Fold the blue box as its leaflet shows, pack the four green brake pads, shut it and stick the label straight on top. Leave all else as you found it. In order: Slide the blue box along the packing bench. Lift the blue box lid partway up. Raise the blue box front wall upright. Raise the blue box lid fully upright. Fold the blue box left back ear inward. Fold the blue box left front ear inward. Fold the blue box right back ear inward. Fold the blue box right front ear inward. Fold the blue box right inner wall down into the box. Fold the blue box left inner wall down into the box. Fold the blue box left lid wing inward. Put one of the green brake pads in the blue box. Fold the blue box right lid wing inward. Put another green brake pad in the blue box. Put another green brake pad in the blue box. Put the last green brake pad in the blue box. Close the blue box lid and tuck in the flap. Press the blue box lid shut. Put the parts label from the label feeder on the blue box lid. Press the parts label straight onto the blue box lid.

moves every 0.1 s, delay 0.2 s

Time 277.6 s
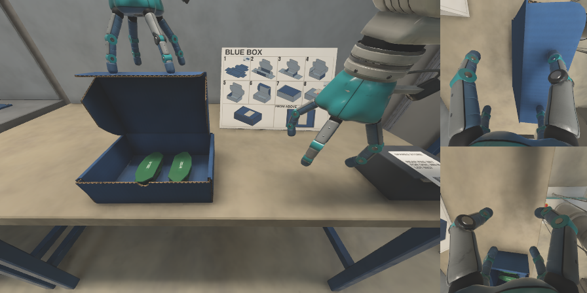C537 R546540305499598517429512430090t500448623i552500623m500552623r448500623e616470284 L464511335500600501572501431126t500574623i573500623m500427623r428500623e406464291 E500536

L500505488503500500500
L500506488504500500500
L500506488505500500500
L500506489505500500500t500498501
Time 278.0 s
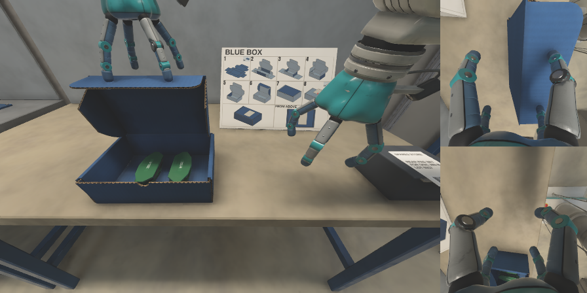C537 R546540305499598517429512430090t500448623i552500623m500552623r448500623e616470284 L464513329500600505572503431126t500573623i573500623m500427623r427500623e402465290 E500536

L500507489505500500500
L500508489505499499500
L500508489505499499500
L500507489505500500500
